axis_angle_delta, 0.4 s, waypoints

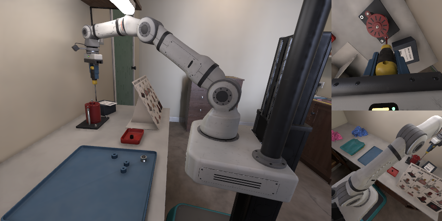R 749 -176 1050, 1 0 -100, 92 -39 1, 31. Base. Camera 156 613 1164, 19 -93 -31, -97 -22 6

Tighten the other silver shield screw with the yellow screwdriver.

position: 0.2 0.1 0.4; rotation: -0.71 0.71 0.00 0.7; gripper: 2.2
base: 0.0 0.0 0.0
